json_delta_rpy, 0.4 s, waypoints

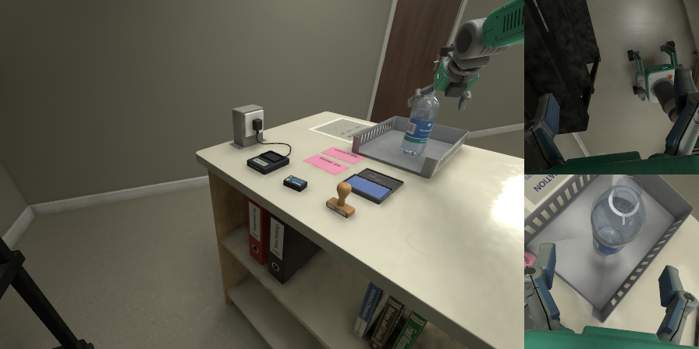R 602 -742 185, 49 -38 -78, -62 -79 0, 108. L 563 321 240, 0 0 -100, 0 -100 0, 116. Base. Head -21 30. Camera 128 -35 359, 81 -31 -50, -35 -94 0

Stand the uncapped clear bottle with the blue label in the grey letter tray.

{"right": {"position": {"x": -46.8, "y": 37.2, "z": 39.1}, "rotation": {"roll": 0.2, "pitch": 0.4, "yaw": 0.0}}, "left": {"position": {"x": 0.1, "y": 0.0, "z": 0.1}, "rotation": {"roll": 0.0, "pitch": -0.1, "yaw": 0.0}}, "base": {"forward": 0.1, "left": -0.1, "turn_left": 0.0}, "head": {"pan": 0.1, "tilt": 0.0}}
